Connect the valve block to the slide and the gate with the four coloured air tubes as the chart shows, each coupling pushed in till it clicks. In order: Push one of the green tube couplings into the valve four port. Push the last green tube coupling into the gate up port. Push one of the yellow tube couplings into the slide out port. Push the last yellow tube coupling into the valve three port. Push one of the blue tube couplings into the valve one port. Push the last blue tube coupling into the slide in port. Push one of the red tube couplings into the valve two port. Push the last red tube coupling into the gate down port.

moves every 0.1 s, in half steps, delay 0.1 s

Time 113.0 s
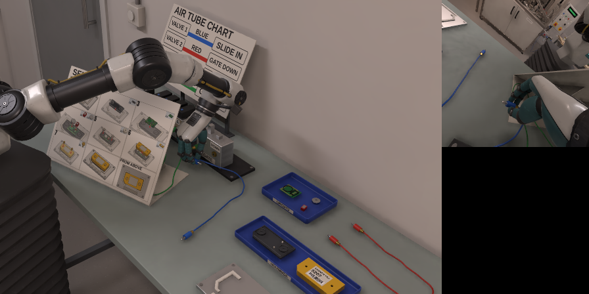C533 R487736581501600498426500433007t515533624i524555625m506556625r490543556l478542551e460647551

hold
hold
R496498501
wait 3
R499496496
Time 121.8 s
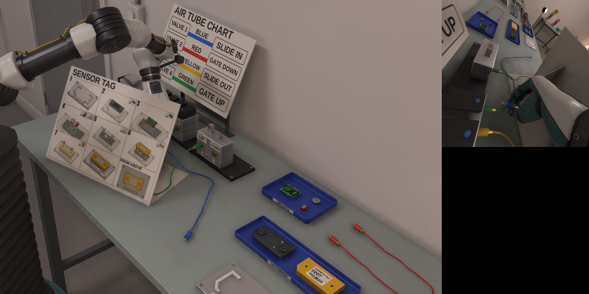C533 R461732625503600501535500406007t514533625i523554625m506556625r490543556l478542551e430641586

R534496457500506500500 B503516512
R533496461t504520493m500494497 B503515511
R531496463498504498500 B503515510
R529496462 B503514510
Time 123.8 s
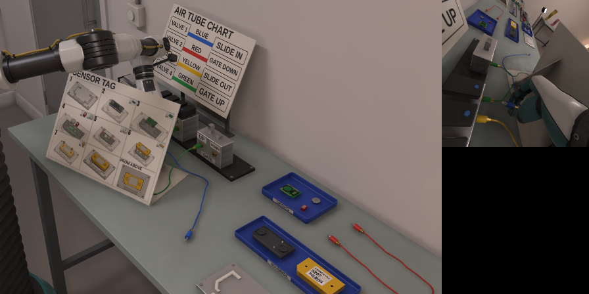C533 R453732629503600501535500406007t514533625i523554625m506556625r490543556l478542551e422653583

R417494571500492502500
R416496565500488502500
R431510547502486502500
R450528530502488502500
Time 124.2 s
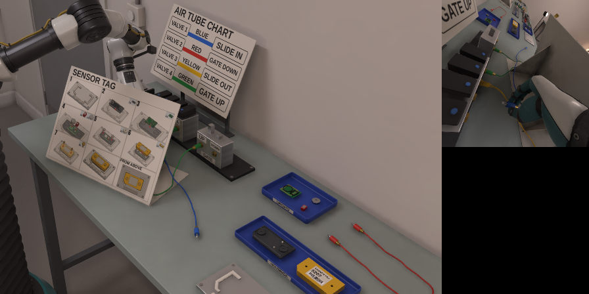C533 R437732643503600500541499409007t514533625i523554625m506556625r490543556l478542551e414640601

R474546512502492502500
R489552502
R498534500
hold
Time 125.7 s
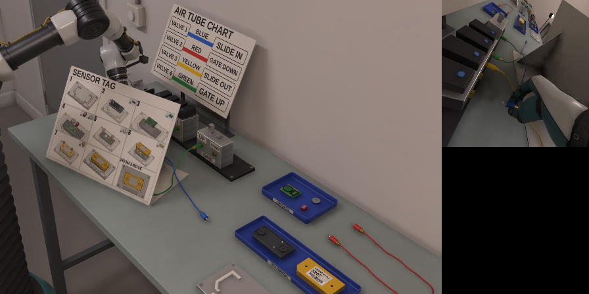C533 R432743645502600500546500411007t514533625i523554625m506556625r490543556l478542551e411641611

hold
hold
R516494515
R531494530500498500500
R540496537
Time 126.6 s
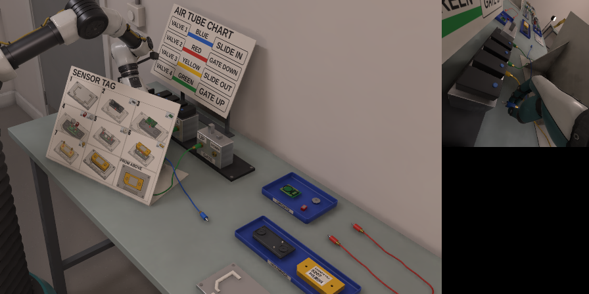C533 R441743654501600500547499412007t514533625i523554625m506556625r490543556l478542551e408644618

R511496508
R507496507
R507496507
hold
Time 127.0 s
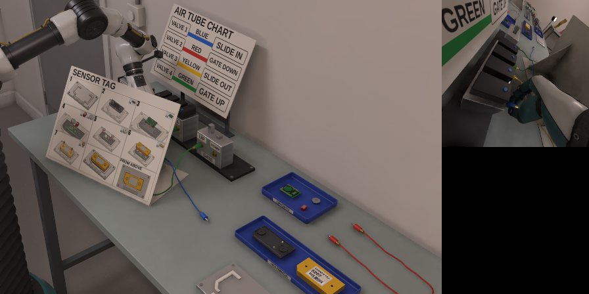C533 R444743656501600500547500412007t514533625i523554625m506556625r490543556l478542551e408645621

Rt505520493i498487495m499493497
hold
hold
R503496505500502498500t506524491i497485494m500491496
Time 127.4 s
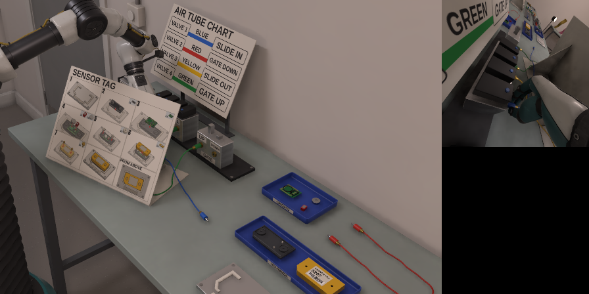C533 R445742657501600500547500412007t514534625i523554626m506557625r490543556l478542551e408646621

R507496507500506498500t506525490m500490496
R510496512502508498500
R510496512502508500500t506525490i496485493
R514496515502506500500m499489495
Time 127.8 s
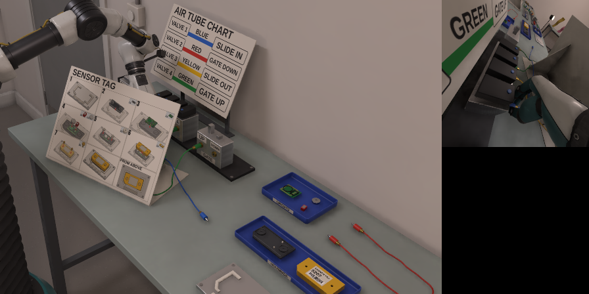C533 R445742658502600500544499410006t513534624i524554626m506557626r490543556l478542551e407647623

R513496516502506498500
R511498516
Rt509524491m500488494
hold
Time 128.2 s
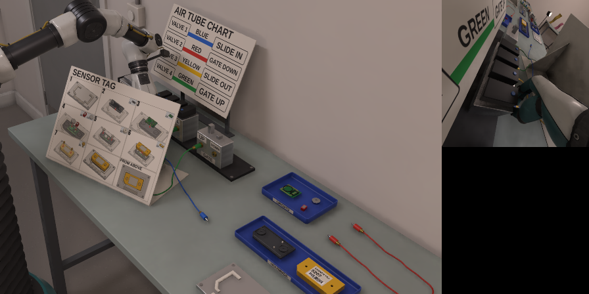C533 R447742659501600500540499409006t512535624i524554626m506558626r490543556l478542551e407649625

hold
R505498507502496498500
R500498502502494498500t505525490i497487494m499487493
R496498499502492498500
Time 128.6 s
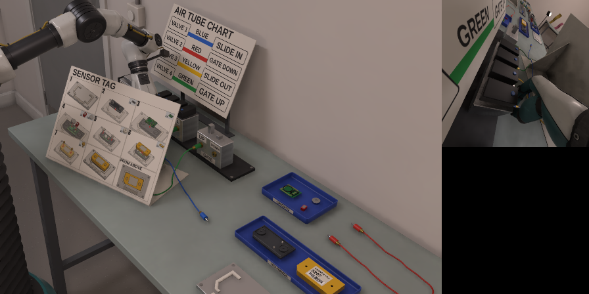C533 R446742659501600500541499409006t513535624i524554626m507557626r490543556l478542551e407649624

R494498497500492498500
R494498497
hold
hold
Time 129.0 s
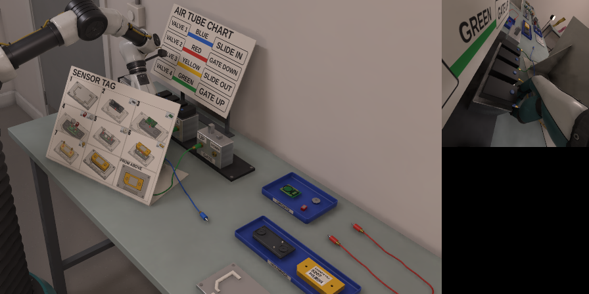C533 R446742659502600500545499411006t513535624i524554626m507557625r490543556l478542551e407647623

R496496497t502513496i498493498m499494498
Rt499500500i499500500m500499500
R496494497t500498500i500502500m500502500
R497490495t500496500i500505500m500504500
R495468495t501491499i501512499m500510499r500499502l500499501
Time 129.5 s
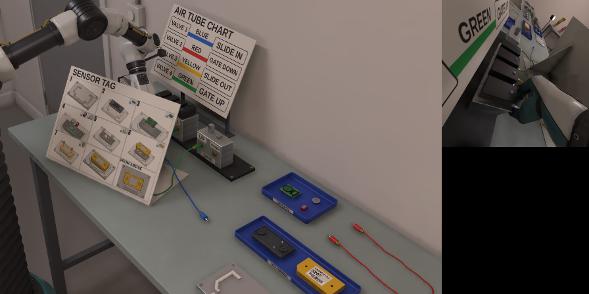C533 R446742659502600500546499411011t513532625i524557626m507559626r490543556l478542551e407647622

R493444493t501491499i500512499m500510499r500498504l501497503
R485432483502506500500t501495500i500508500m500506500r500499503l500498505
R480438472504514501500t501500500m500502500r500499506l500499503
R481454468504524499500i499500500l500500502
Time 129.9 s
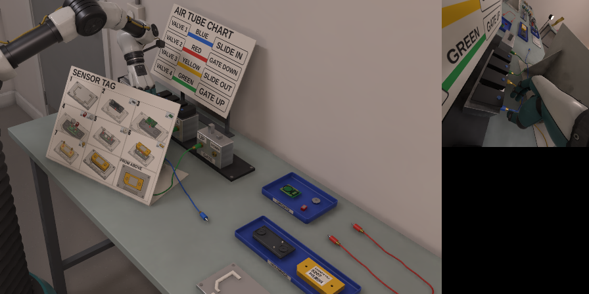C533 R444732656502600501543500410029t514524624i524568625m507568625r490541560l478539555e408642618

R487474467504530499500r500499505l501500502
R491486470504532501500r500500502
R492490474504526501500r500500502l500500502
R492492485502516500500l500500502
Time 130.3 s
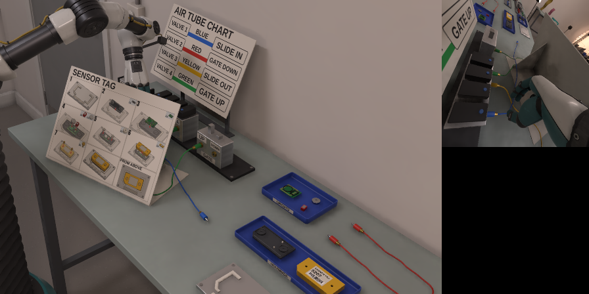C533 R442727650502600504524504403027t515526624i523568625m506568625r490540565l479539557e411639609

hold
Rl500500502
hold
hold
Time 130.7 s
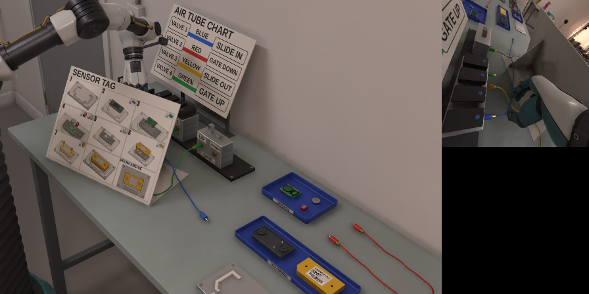C533 R442727649502600505520504402027t515526624i523568625m506568625r490541566l478539559e412640607

B500498498
B499493493
B499486486
B498478479
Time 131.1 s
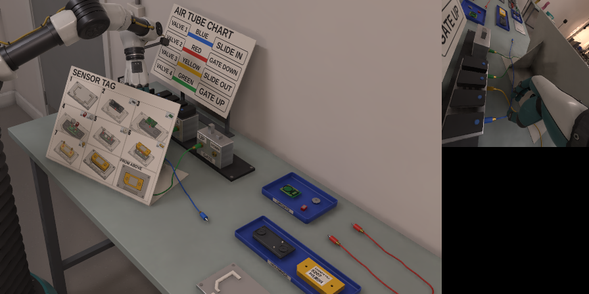C533 R444726647503600504518504402027t515526624i523568625m506568625r490541566l478539560e413640606

B497471472
B496465466
B495460461
B495456457
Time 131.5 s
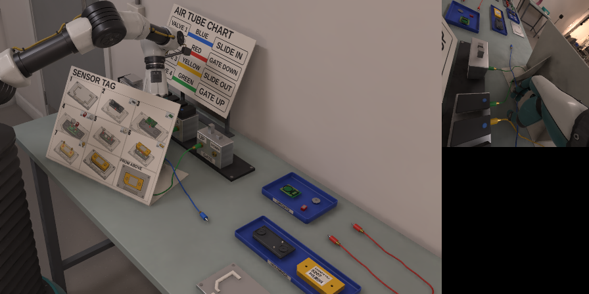C533 R466727626503600504508504400027t515526624i523568625m506568625r490541566l478539560e431640588

B495454454
B494453453
B494452453
B494454455
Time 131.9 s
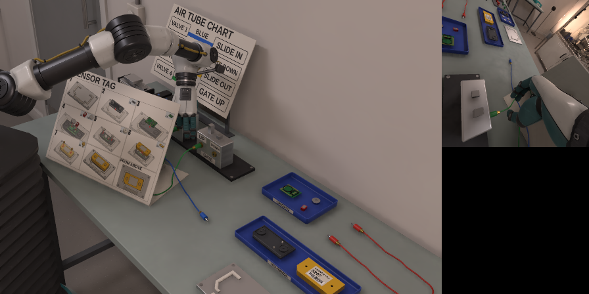C533 R487727600503600504496504400027t515526624i523568625m506568625r490541566l478539560e445640570

B495457458
B495461461
B496466466
B497472472
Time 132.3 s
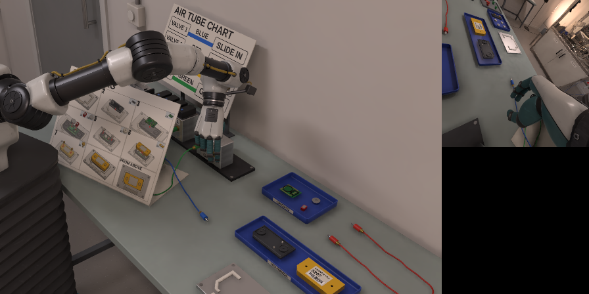C533 R505727571504600504484504401027t515526624i523568625m506568625r490541566l478539560e460639545

B498479480
B499486487
B499494494
hold
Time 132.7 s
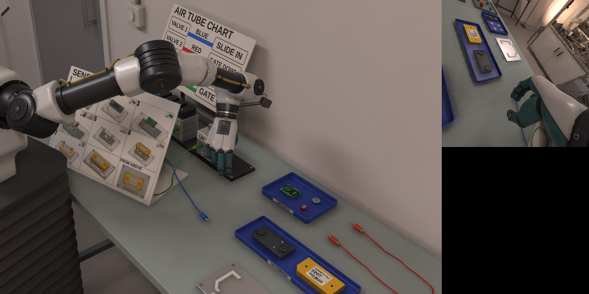C533 R512727557504600504478504402027t515526624i523568625m506568625r490541566l478539560e467639532

hold
hold
hold
hold
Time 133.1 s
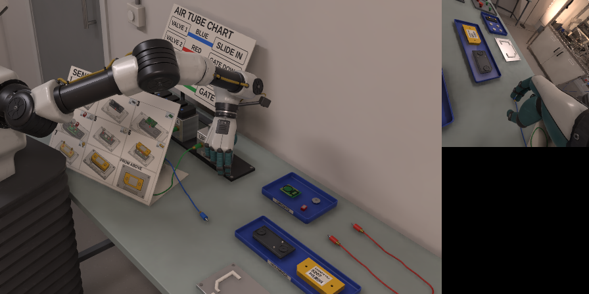C533 R511726558504600503478504402027t515526624i523568625m506568625r490541566l478539560e467639531

hold
hold
hold
R490502490502512498500
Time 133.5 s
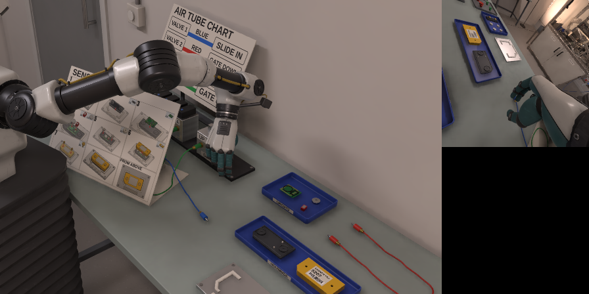C533 R512727557504600503478504402027t515526624i523568625m506568625r490541566l478539560e467640531

R481510481502524498500
R474516475502534500500
R472518475502536500500
R471516477502536500500
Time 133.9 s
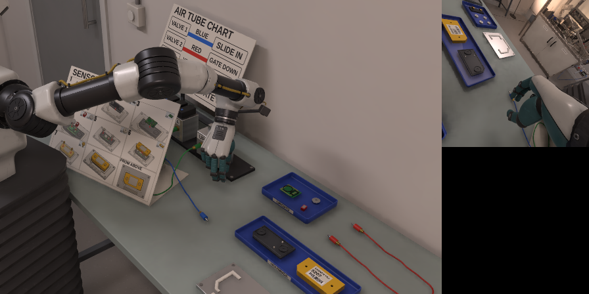C533 R508730553505600504458506409027t515526624i523568625m506568625r490541566l478539560e468643525

R469516479500538500500
R467516478500538502500
R465516480500538502500
R463514479497538504500
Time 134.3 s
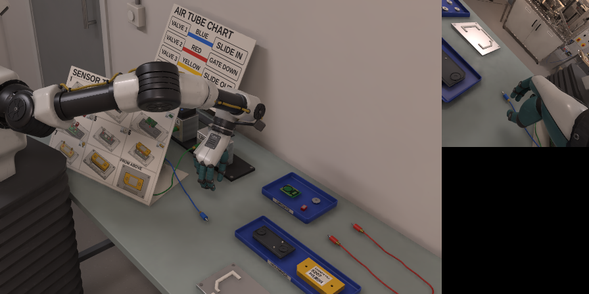C533 R503734549505600503439506421027t515526624i523568625m506568625r490541566l478539560e469647520

R463516481495536503500
R462520483495536505500
R466526486495532505500
R473538489497524504500
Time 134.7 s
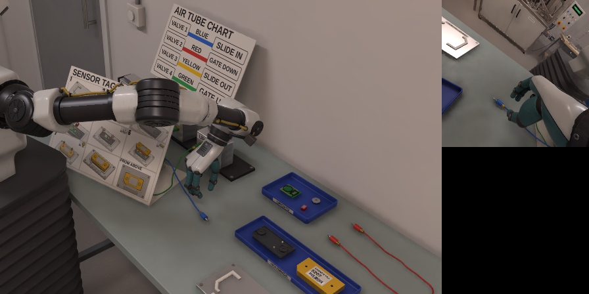C533 R495738545503600499420502440027t515526624i523568625m506568625r490541566l478539560e469652513

R483548493500514502500
R492534497
hold
hold
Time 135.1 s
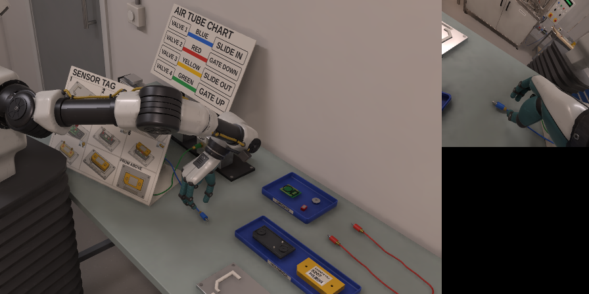C533 R493746544501600498415500447027t515526624i523568625m506568625r490541566l478539560e470657512

R496496499500500500500
R496496499
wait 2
R505514493
R510532488
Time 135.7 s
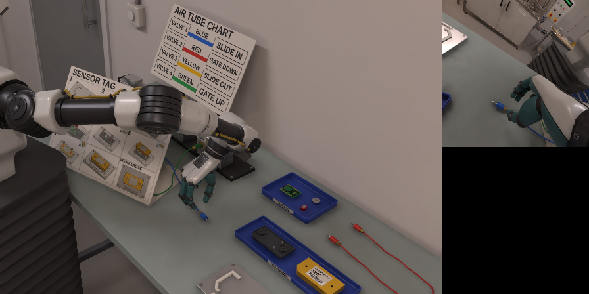C533 R493746544501600498415500447027t515526624i523568625m506568625r490541566l478539560e470657513

R508534487
R505524493
R501518496
R498516500
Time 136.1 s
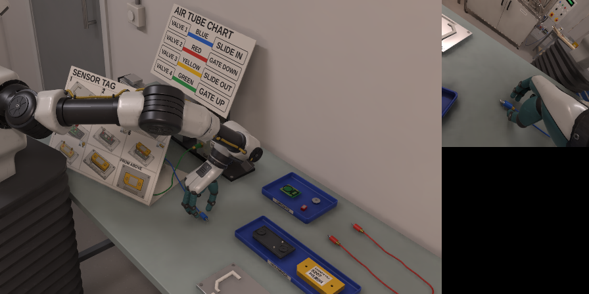C533 R495753542501600498415499447027t515526624i523568625m506568625r490541566l478539560e471658515

hold
R498500500
Rt500502500i500499500m500499500
Rt501506499i500497499m500497499r500500497l501500498
hold
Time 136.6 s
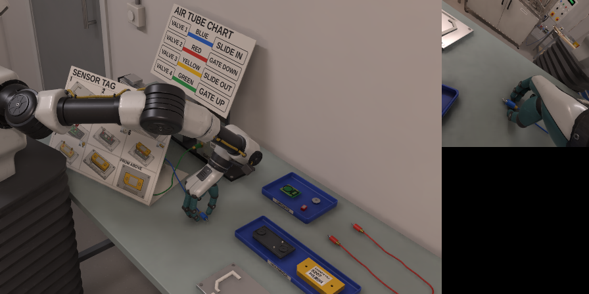C533 R495755542501600498415500447026t515527624i523567625m506567625r490541566l478539560e472659517

Rt501510498i500496499m500495499l501500497
Rt501514496i499494499m499493498r500500497l501500497
Rt501513496i499493499
Rt501510497i499494499m500495499r500500497l500500498
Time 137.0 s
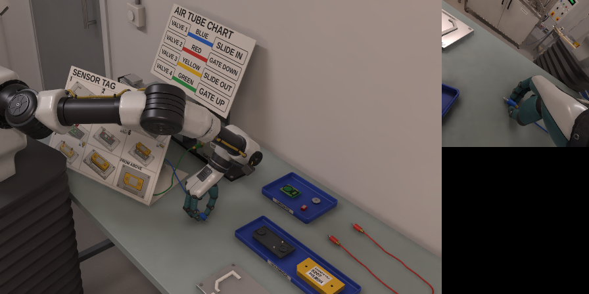C533 R495755542501600498415500447011t516536622i523563624m506562624r490540563l479539557e472659517

Ri499493499m500495499r500500497l500500498
Rt501509497i499493498l500500498
Rt501510497i499492498m500494498r500501497l500501498
Rt501511497l500501498
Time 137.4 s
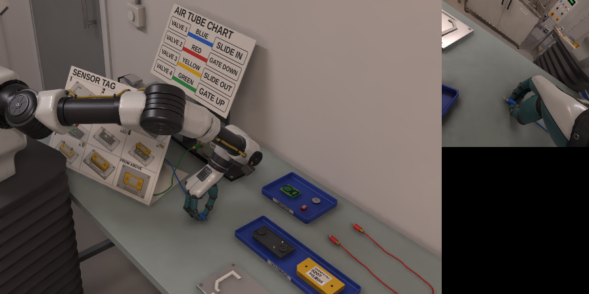C533 R495755542501600498415500447008t516538622i523561625m506560624r491540559l479539554e472659517

Rr499501498
R496498499t501512496i499492498m500494498r499501499l500501499
Rl500501499
hold
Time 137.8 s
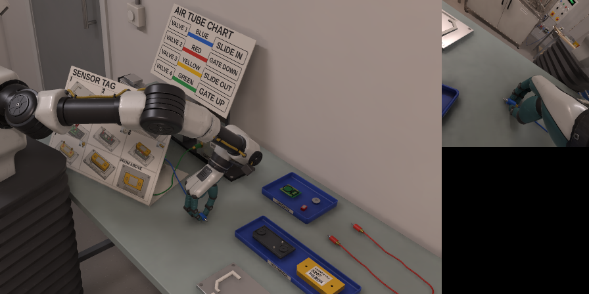C533 R495755542501600498415500447008t516537623i523561625m506559624r490542557l478541552e472659517

Rt501513496m499494498r500502499l500501499
hold
R498498500
hold
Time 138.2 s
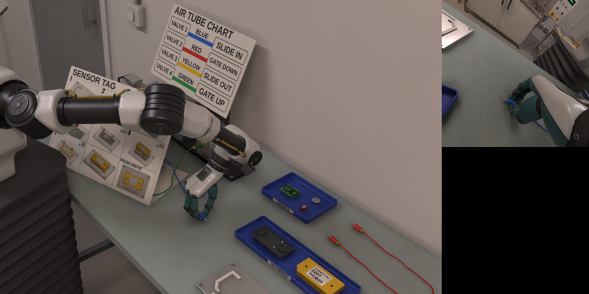C533 R495755542501600498415500447007t516537623i523560625m506559624r490543556l478542551e472659517

hold
hold
R496498499
hold
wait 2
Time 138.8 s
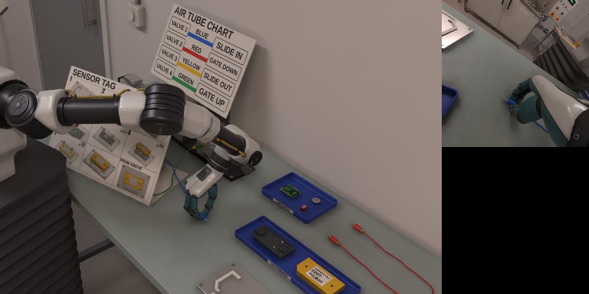C533 R495755542501600498415500447007t515537623i523561625m506559624r490543556l478542551e472659517

R496496499500498500500t501507498i500496499m500497499
Rt499500500i500499500m500499500
R496496499500498500500t500498500i500502500m500502500
R494496499500498500500t500496500i500504500m500504500
R494494499500496500500t500490500i500510500m500510500r500499502l500499501
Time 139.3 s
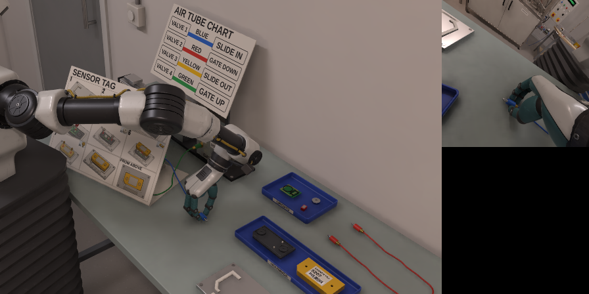C533 R495755542501600498416500446012t515535623i523562625m506561624r490543556l478542551e472659516

R494494499t500488500m500510500r500496504l501497503
R494498499500494500500t500491501i500505500m500507501r500499505l500499504
R492502497500492500500r500499503l500499503
Rr500501505l501499506
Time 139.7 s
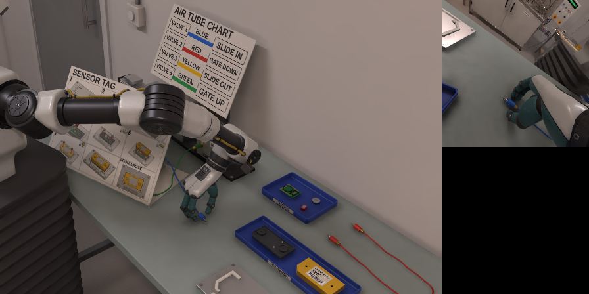C533 R494755542501600498418499442032t515523624i523570625m506570625r490541560l478540554e471658516

hold
Rm501501500
Rr500500502
Rt499500500r500499501
Rt499505500i500496500m500496500r500499502
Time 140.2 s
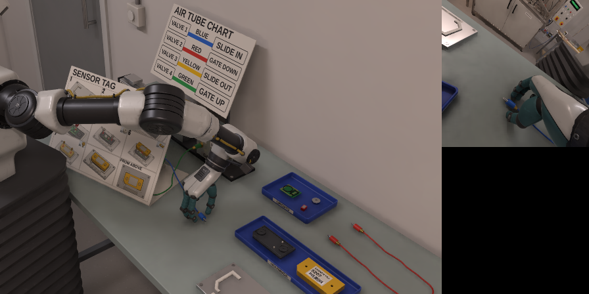C533 R494755542501600498419500442033t515523624i523570625m507571625r490541565l479539559e471658516

Rr500499501
Ri500496500m500495500
R496500499t500506500i500496500m500495500
Rt500506500i500496500m500495500
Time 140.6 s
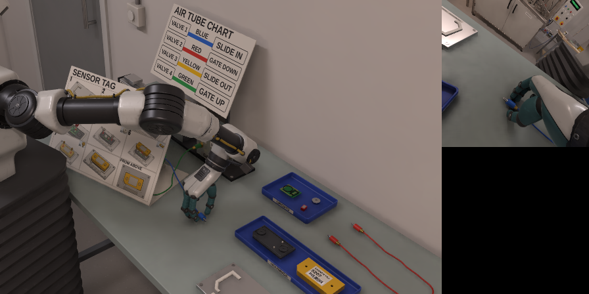C533 R494755542501600498419500442025t515526625i523566625m507565625r490540566l479539559e471658516

Ri500495500m500495500
Rt500507499i500495500m500495500
Rt500507499i500495500m500495500
Rt500507499i500495500m500495500
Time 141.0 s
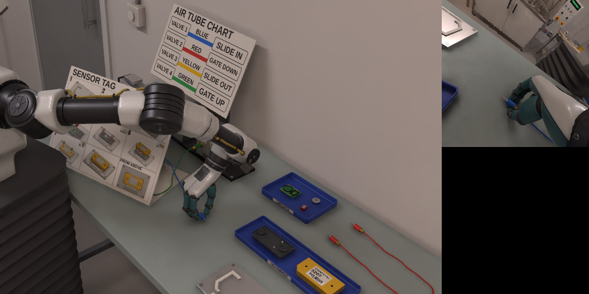C533 R494755542501600498419500442013t515531625i523560625m507559625r490540566l479539559e471658516

Rt500506500i500495500m500495500
Rt500501500i500500499m500495500
R496500499t500503499i500498499m500499499
Rt501510497i499495498m499497498r500500499
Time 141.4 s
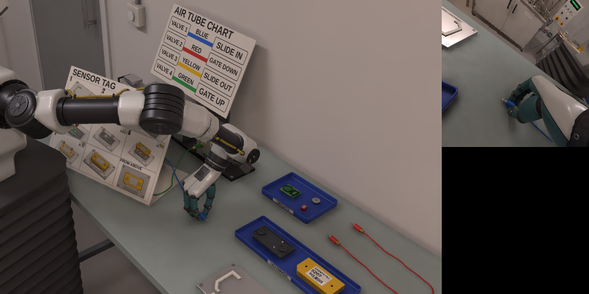C533 R494755542501600498419500442010t515532625i524558625m507555626r490540566l479539559e471658516

Rt501517495i499492498m499495497r500500497l500500498
Rt502521493i498490497m499492496l501500497
Rr500500497
Rr500500497l501501497
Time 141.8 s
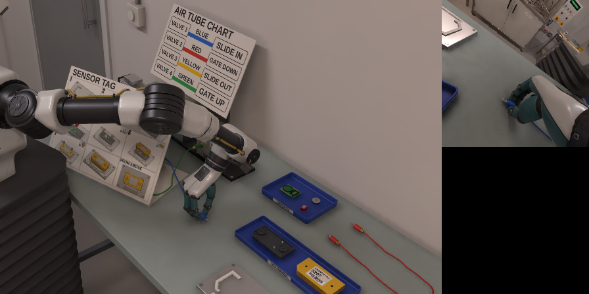C533 R494755542501600498419500442007t515534624i524557625m506555625r490540563l479539557e471658516

Rr500500497
Rr500500497l500500498
R496484499r500500497l500500498
R498454500500498500500
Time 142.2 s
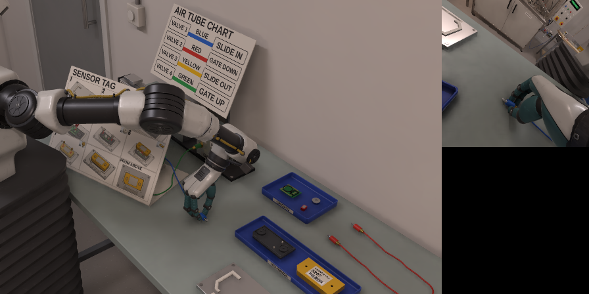C533 R494755542501600498419500442007t515534624i524557626m506555625r490540560l479539554e471658516

R503426507500492498500
R511414518501482496500t502519493i498490496r500501498l500501498
R520418528501472496500
R524424537501466496500
